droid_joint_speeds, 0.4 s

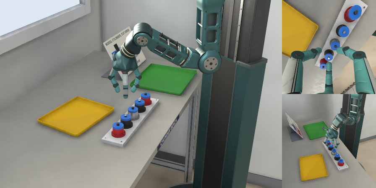R joints 26 -10 132 -23 -88 -148, 302 -159 949, 0 0 -100, -43 90 0, 49, tips 0 -32 152, 29 16 152, -29 17 152. Torso joints 781. Base. Camera 1043 892 1576, -55 -71 -45, -79 61 1

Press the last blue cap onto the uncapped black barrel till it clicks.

done
